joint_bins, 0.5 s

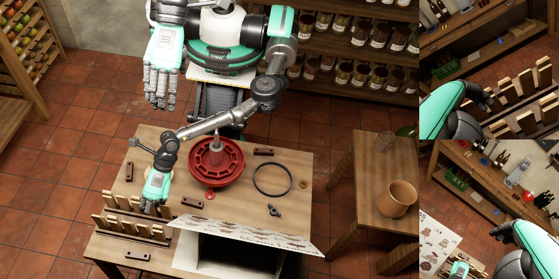R joints 137 -13 -88 11 -89 97 -156, 560 -9 599, -1 0 -100, 100 0 -1, 96, tips 15 -12 123, 21 106 124, 4 106 125, -13 107 122, -28 104 102. L joints 93 0 -98 56 64 -55 71, 637 -112 152, 1 -21 -98, -100 -1 -1, 55, tips 15 -11 125, 24 -83 126, 7 -81 126, -10 -40 66, -22 -39 60. Torso joints 306. Base. Camera 1075 179 1146, -58 -12 -81, -21 98 0

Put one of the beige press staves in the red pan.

128 128 128 128 128 128 128 255 128 128 128 128 128 128 128 128 128 128 128 128 128 128 128 128 128 128 128 128 128 128 70 128 120 128 128 137 128 128 135 128 128 128 128 128 128 128 128 128 128 128
